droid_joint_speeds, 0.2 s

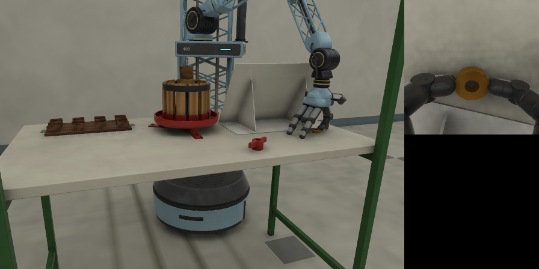R joints -51 62 -4 86 6 33 90, 550 559 745, 0 -1 -100, 70 -71 1, 37, tips 0 -31 157, 30 117 163, 0 29 159, -30 117 163. Torso joints 554. Base. Camera 1792 331 1063, -95 -17 -28, -19 98 2

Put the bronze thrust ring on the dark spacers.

[0.00, 0.00, 0.00, 0.00, 0.00, 0.00, 0.00, 0.85, 0.000, 0.000, 0.000, 0.000, -0.009, 0.006, 0.000, 0.000, 0.000, 0.000, -0.012, 0.004, 0.000, 0.000, 0.000, 0.00]
